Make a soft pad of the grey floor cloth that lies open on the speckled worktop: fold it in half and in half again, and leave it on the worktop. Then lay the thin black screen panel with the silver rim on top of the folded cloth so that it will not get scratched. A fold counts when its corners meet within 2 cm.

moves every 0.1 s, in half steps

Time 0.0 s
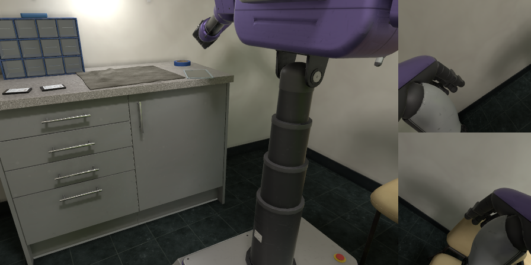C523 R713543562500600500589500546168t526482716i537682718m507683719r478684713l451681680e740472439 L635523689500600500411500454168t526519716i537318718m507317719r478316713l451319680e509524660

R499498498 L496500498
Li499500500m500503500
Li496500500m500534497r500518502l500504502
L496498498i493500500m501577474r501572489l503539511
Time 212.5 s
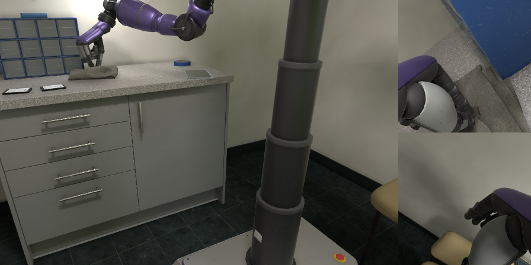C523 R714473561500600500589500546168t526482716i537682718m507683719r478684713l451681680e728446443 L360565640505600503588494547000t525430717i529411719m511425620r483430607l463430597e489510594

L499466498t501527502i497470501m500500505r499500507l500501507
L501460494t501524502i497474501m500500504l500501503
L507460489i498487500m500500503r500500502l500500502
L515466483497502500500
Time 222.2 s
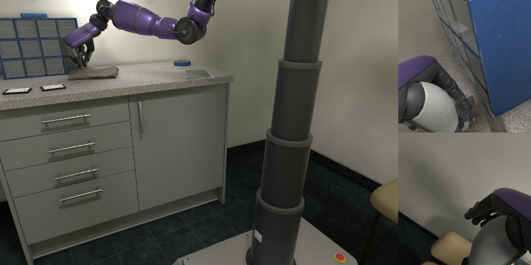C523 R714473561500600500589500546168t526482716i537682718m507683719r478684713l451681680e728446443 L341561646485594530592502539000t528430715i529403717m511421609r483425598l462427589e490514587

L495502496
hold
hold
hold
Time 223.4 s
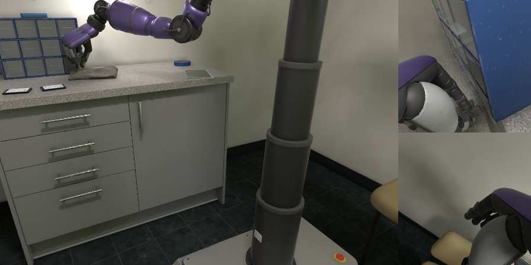C523 R714473561500600500589500546168t526482716i537682718m507683719r478684713l451681680e728446443 L338561646485595528592502540000t528430715i529403717m511421609r483425598l462427589e485513582

hold
hold
hold
hold
L498500497
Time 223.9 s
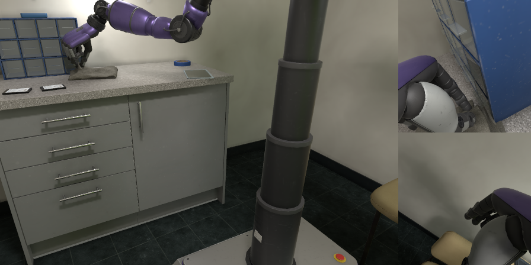C523 R714473561500600500589500546168t526482716i537682718m507683719r478684713l451681680e728446443 L338561646485595528592503540000t528430715i529403717m511421609r483425598l462427589e485513582

hold
L495502496
L489502496
L486502495
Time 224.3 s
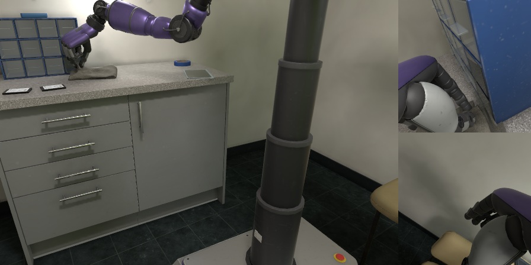C523 R714473561500600500589500546168t526482716i537682718m507683719r478684713l451681680e728446443 L337561645485595528592503540000t528430715i529403717m511421609r483425598l462427589e484512582

L487500493
L489500493
hold
L497502500501500502500
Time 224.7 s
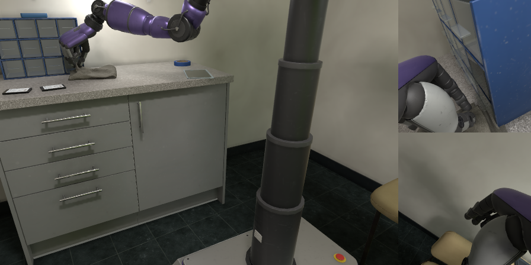C523 R714473561500600500589500546168t526482716i537682718m507683719r478684713l451681680e728446443 L335561644485595529592502540000t528430715i529403717m511421609r483425598l462427589e483512582

hold
hold
L499498498
L499496498502500499500t501481493i503521492m500501503r499501502l501501502
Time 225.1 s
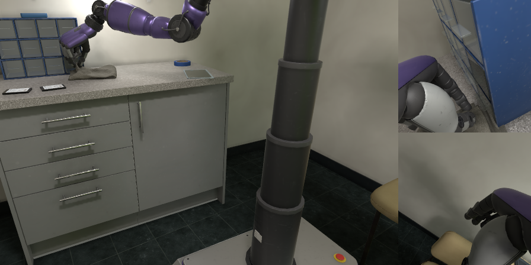C523 R714473561500600500589500546168t526482716i537682718m507683719r478684713l451681680e728446443 L335561644484594529592503540000t528430715i529403717m512421609r483425598l462427589e484512582

L497494500t499500499i500503498m500500507r500504505
L497494500t499517502i498486501m499500512r500505509l501503508
L497496500t499522503i498481502m499501511r500503515l501504513
L499496498t499522503i498481503
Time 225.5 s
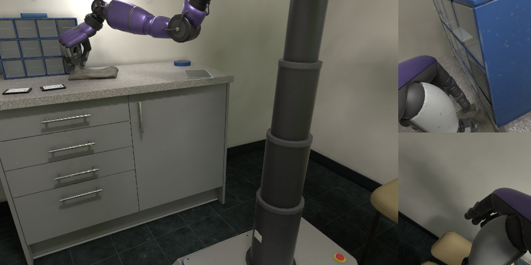C523 R714473561500600500589500546168t526482716i537682718m507683719r478684713l451681680e728446443 L335560644485594530592502540011t527444717i527391718m511422621r483430608l462431598e483512582

L499494498t500509501i499492501m500500504l501501507
L500492500m500500504r500500502
L503484498499500498500t500498500m500500504
L509474495i500501500m499500504
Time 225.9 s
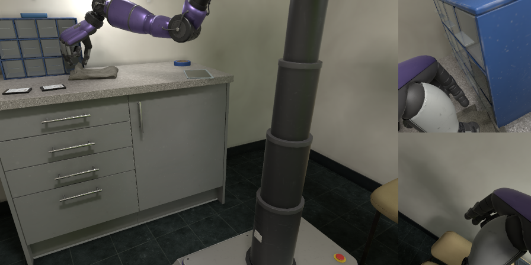C523 R714473561500600500589500546168t526482716i537682718m507683719r478684713l451681680e728446443 L336556644485594529591502540024t527453718i527383719m511423627r483430616l463432604e484512582

L524466494495500496500m499500503
L541464494491500495500m499501503
L553470497487498493500i500501500
L560480499483498488500m499500501
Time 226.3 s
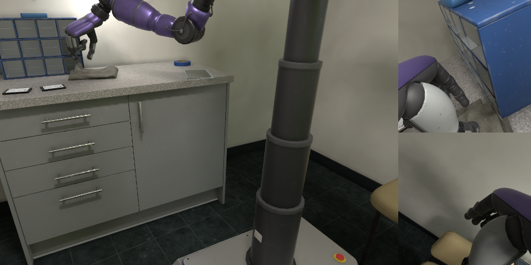C523 R714473560500600500589500546168t526482716i537682718m507683719r478684713l451681680e728446443 L347549643486597522591503542022t526452718i527383720m510424630r483430616l463432604e488514583

L564486504482500486500
L562488505482500486500i501501500
L564490504481500485500
L562492505479500483500m499500500
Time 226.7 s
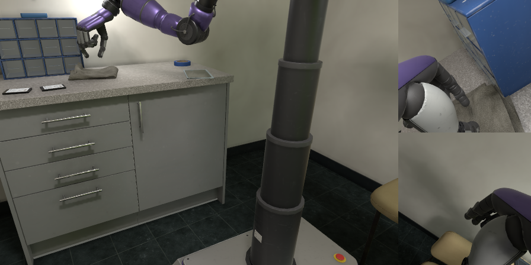C523 R714473561500600500589500546168t526481716i537682718m507683719r478684713l451681680e728446443 L362547643493599509590503543022t526452718i529383720m510424630r483430616l463432604e493515587

L551494506482500483500
L539498505486500485500i501501500m498500500
L520500502491500489500
Li501500500m498500500
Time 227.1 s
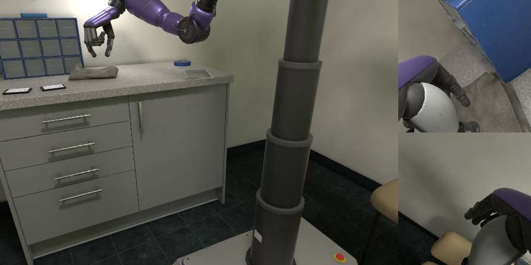C523 R714473561500600500589500546168t526482716i537682718m507683719r478684713l451681680e728446443 L370546643498600500590502544022t526452718i530384720m508424630r483430616l463432604e494514590

L497500500
Lm498500500
L495500496502500499500t500502500i502498500
L480504488506500501500i502498500m498500500
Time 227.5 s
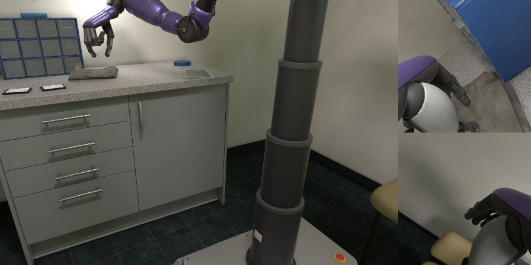C523 R714473561500600500589500546168t526481716i537682718m507683719r478684713l451681680e728446443 L369546643500600501590500543023t526453718i533384720m506424630r483430616l463432604e492513591

L463508475511500504500i502498500e510512480
L453510468515498506500e510514474
L445510464517496509500m499500500e513516475
L445510464517496509500
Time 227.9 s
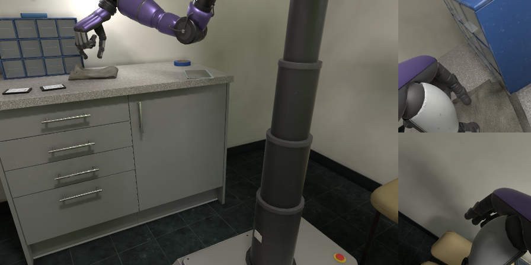C523 R714473561500600500589500546168t526482716i537682718m507683719r478684713l451681680e728446443 L359548637496599512590498544025t526454718i534383720m505424630r483430616l463432604e490514586

L447512465516498511500m499500500
L453510468514496512500i501500500m499500500
L460508475513496510500m498500500
L476504486
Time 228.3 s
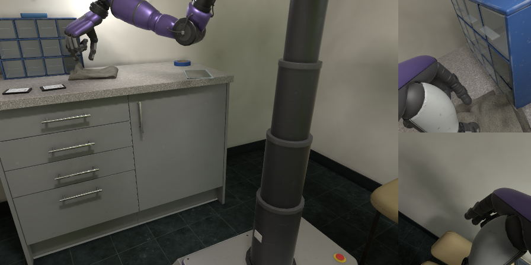C523 R714473560500600500589500546168t526482716i537682718m507683719r478684713l451681680e728446443 L350550632492597522589497545024t526454718i536383720m504424630r483430616l463432604e489515581

L491502492
hold
hold
Lm499500500
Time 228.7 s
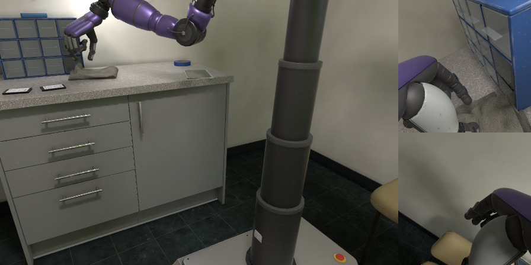C523 R714473561500600500589500546168t526482716i537682718m507683719r478684713l451681680e728446443 L349550632490597522589499546024t526454718i536383720m504424630r483430616l463432604e490516581

Li500499500m498500500
L496502498
hold
L496500498i499500500
Li499501500
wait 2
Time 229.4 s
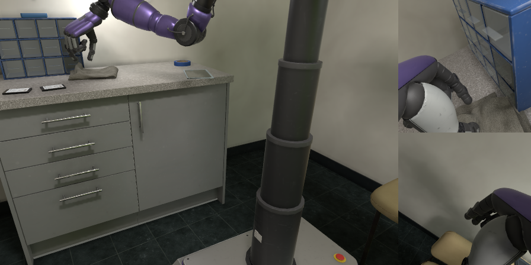C523 R714473561500600500589500546168t526482716i537682718m507683719r478684713l451681680e728446443 L349550632490597522589499546025t526454718i537382720m502425629r482430616l463432604e490516581

L486512511502500506500t500498499i497498499m500499500r500500499l500500499
L471522525504498512500t500501500m500499501r499500500l501500500
L463530531505498516500t500499499m500499500
L460528533505498519500t500494499i499505499m500500497r500499497l501499497
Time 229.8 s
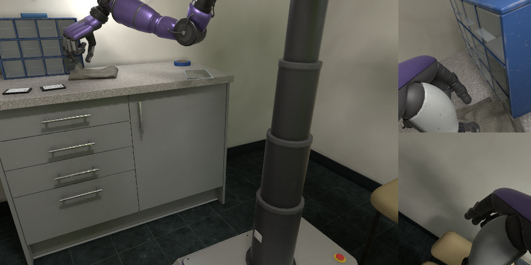C523 R714473561500600500589500546168t526482716i537682718m507683719r478684713l451681680e728446443 L344554636483596524589504546026t526453717i536379719m503424629r482430616l463432604e490515581

L463530531505498519500t501485497i500514497m500501494r500500495l501500495
L468530530506498518500t502476494i502523494m500501494r500500495l501499495
L478532520505498514500t502480494i502520494m500501494r500499495l501499496
L486532511503498510500t499517503i498488503m498499503r500500504l500500503
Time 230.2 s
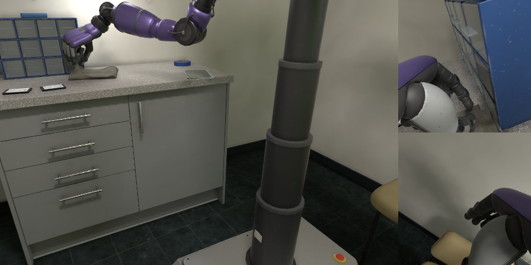C523 R714473561500600500589500546168t526482716i537682718m507683719r478684713l451681680e728446443 L337559643474593526587511547000t528434713i538398715m503425623r482430610l463431599e490515582

L492530503i495480506r500500504l500502505
L498526501t498522505
L499516498m499500503r500500503l501500502
L499506498t500499501i496499500m502499504r500500502
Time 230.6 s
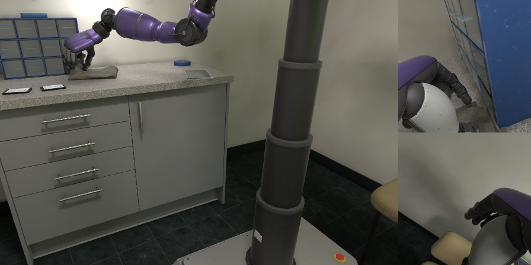C523 R714473561500600500589500546168t526482716i537682718m507683719r478684713l451681680e728446443 L335565643471592526587514548026t526455717i536380720m502425626r482430614l462432604e491516582

L500502500i495501499m504499504
L501502502t500495500i494506499m504498503
L502502503t500495499i496502499m503498502
L502502503t501487497i498510498m502498497r500499496l500499496
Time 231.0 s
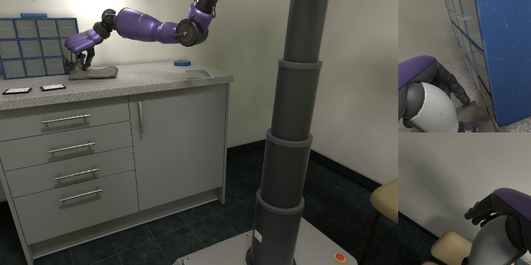C523 R714473561500600500589500546168t526482716i537682718m507683719r478684713l451681680e728446443 L336565644471592527587514548023t526451718i531379720m507425628r482430615l463432604e492516582

L502504503t500497500i497504500m502498502r500500501l501500500
L503504500t499499501i497508500r500500501l500500501
L503502500t499502502i498508501
L501502502t500498500i499504499m501500501
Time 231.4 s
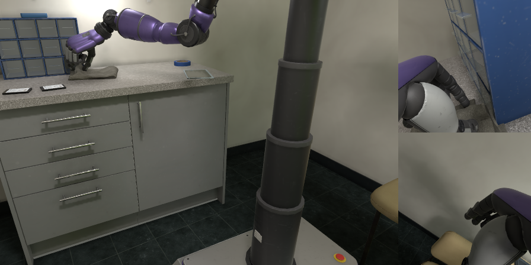C523 R714473561500600500589500546168t526482716i537682718m507683719r478684713l451681680e728446443 L337566644471592527587514548015t526446718i528386720m509424629r482430615l462431604e493517582

L502502503t501482495i501516495m501500496r500500496l501500497
L502502503t502469490i503527490m501501494r500500495l501499495
L501502502t503467489i504529490r500500495l502499495
L501504502t502479493i502518494m501500494r500499495l502499496
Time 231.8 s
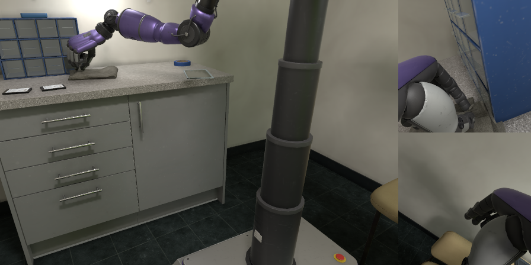C523 R714473561500600500589500546168t526482716i537682718m507683719r478684713l451681680e728446443 L338566645471592527587514548000t528429714i529402715m511425624r482430611l463431600e494517582

L503502500m501500494r500499495l501499496
L503502500t502479492i503520493m500500495r500499495l500499496
L501502502t503477491i504522492m500500495r500499495l500499496
L502504503m500500495r500499495l500499496
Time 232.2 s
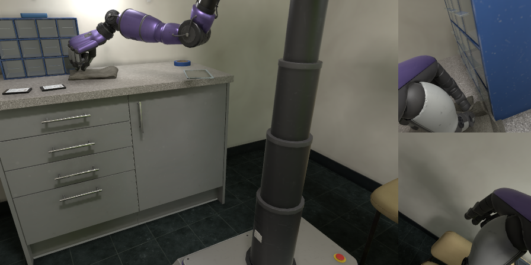C523 R714473561500600500589500546168t526482716i537682718m507683719r478684713l451681680e728446443 L339566646471592527587514548000t527429714i529402716m511424617r483429605l462429594e494517582

L504504502t502476491i503522491m500500495r500499495l500499496
Li503523491m500499496r500499496l500499496
L500502500t503475491i504523491m500498497r499498497l500499497
Lm500498497
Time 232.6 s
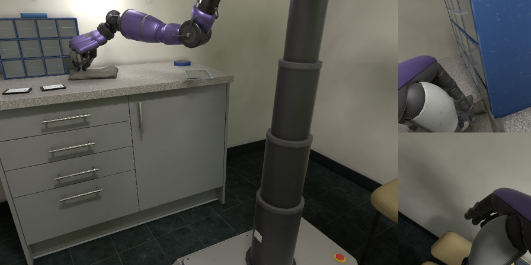C523 R714473561500600500589500546168t526482716i537682718m507683719r478684713l451681680e728446443 L340566646471592526587514548000t527429715i528402716m512423612r483427599l462428590e495517583

Li504524491m500498498r499497499
Lt503475490
Lr500498499
Lt503474490i505525490
hold
Li504525490
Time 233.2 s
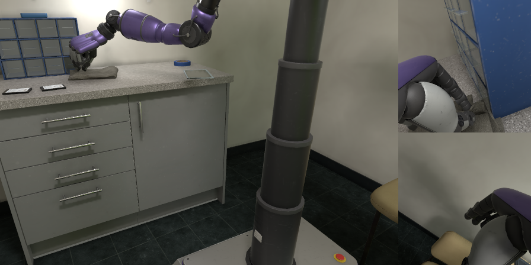C523 R714473561500600500589500546168t526482716i537682718m507683719r478684713l451681680e728446443 L340566646471592527587514548000t528428715i530402717m512421610r483425598l461427589e495517583

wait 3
L498500501
hold
hold
L499502498
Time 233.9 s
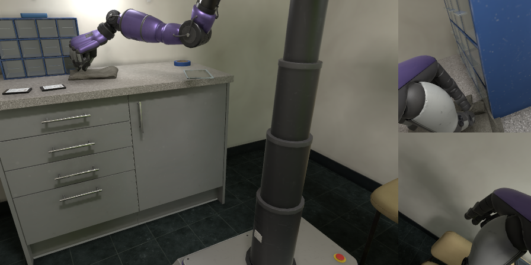C523 R714473561500600500589500546168t526482716i537682718m507683719r478684713l451681680e728446443 L341566646471592526587514548000t527428715i528402717m512421610r483425598l461427589e495517583

hold
L496498495
L497492490
L496490485502500499500
L492492483
